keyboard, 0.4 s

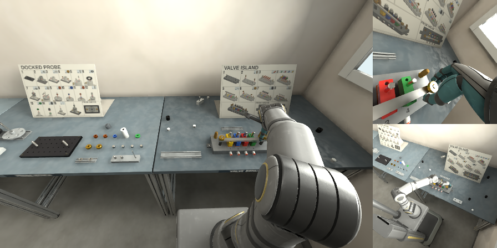R 354 470 403, -1 100 -2, 83 2 55, 34, tips 13 16 105, 17 63 106, 4 63 106. Base. Camera 551, 0 69 72, 100 0 0

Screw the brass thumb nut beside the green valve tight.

> q35
